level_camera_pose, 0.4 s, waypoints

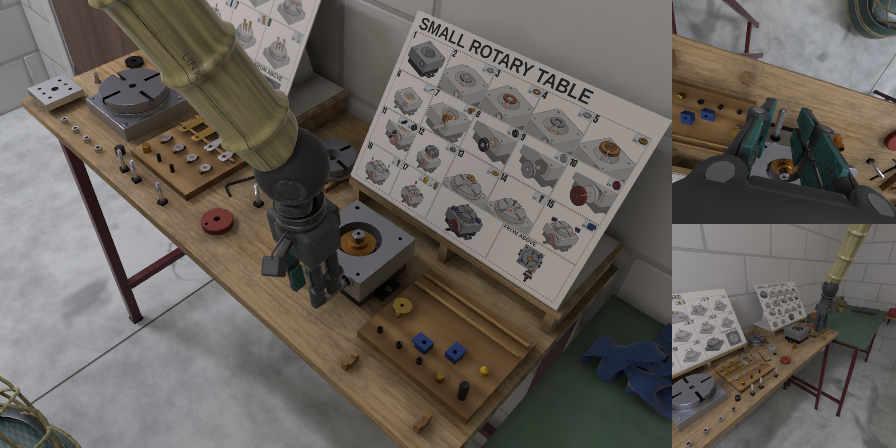R -29 675 549, 9 99 9, -70 0 71, 30. Base. Camera 1650, 0 71 70, 100 0 0
R493669387509599509430500571030 B500500500

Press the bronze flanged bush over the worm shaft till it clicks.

R493668388
